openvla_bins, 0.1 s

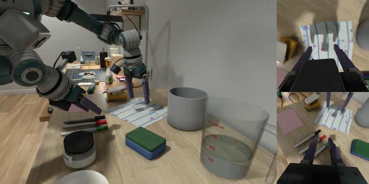R -139 51 520, 31 43 85, 90 16 -40, 34. L 3 24 687, 13 87 47, 74 23 -63, 72. Camera 286, 2 -95 -31

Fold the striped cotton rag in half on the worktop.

131 126 144 128 128 128 108 128 123 137 122 128 134 109
